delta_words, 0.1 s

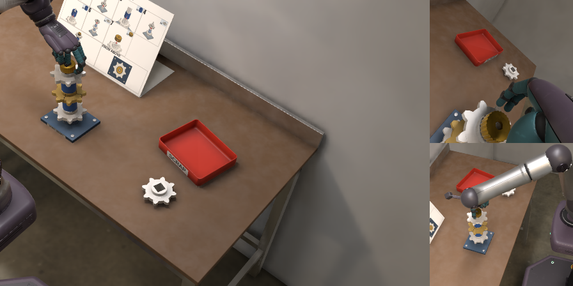R -261 1079 1259, 1 100 1, 87 0 -49, 56, tips 15 11 124, 23 82 125, 6 82 125, -10 40 66, -21 39 60. Camera 1320, 11 73 68, 99 -15 0

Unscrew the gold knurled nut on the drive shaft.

R left 1 down 2 near 1 tipnear 1 cw 30 tipleft 1t500500500m499501500r500500500l500500500
